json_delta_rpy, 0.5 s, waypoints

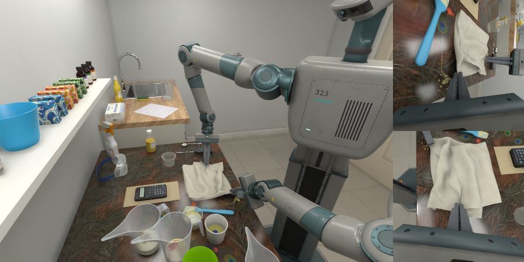R 63 -511 818, 36 21 -91, 50 -87 -1, 3. L 186 -289 825, -37 -64 -67, -34 -58 74, 3. Camera 862 -38 1508, -73 -50 -46, -56 83 0

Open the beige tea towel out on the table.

{"right": {"position": {"x": 0.8, "y": -3.5, "z": -2.4}, "rotation": {"roll": -0.4, "pitch": -0.2, "yaw": -0.1}, "grip": 0.15}, "left": {"position": {"x": 0.3, "y": -0.2, "z": 0.1}, "rotation": {"roll": -0.1, "pitch": 0.2, "yaw": 0.1}, "grip": 0.04}}
